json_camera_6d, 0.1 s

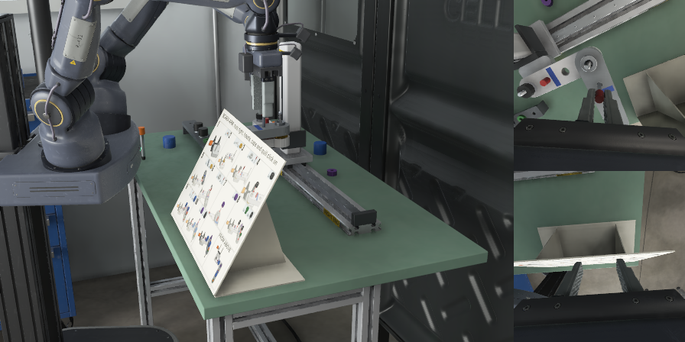R 12 -132 1322, 1 94 35, 33 33 -89, 51. L 17 -163 1673, 3 93 37, -17 37 -91, 12. Base. Camera 664, -2 -94 -34
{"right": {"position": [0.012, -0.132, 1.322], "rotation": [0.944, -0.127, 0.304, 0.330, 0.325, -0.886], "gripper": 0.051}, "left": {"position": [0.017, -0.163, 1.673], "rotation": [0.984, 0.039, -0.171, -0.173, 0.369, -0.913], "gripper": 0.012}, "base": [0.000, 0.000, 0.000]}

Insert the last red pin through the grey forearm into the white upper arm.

{"right": {"position": [0.012, -0.132, 1.322], "rotation": [0.944, -0.127, 0.305, 0.330, 0.326, -0.886], "gripper": 0.051}, "left": {"position": [0.017, -0.157, 1.674], "rotation": [0.985, 0.040, -0.171, -0.173, 0.370, -0.913], "gripper": 0.006}, "base": [0.000, 0.000, 0.000]}
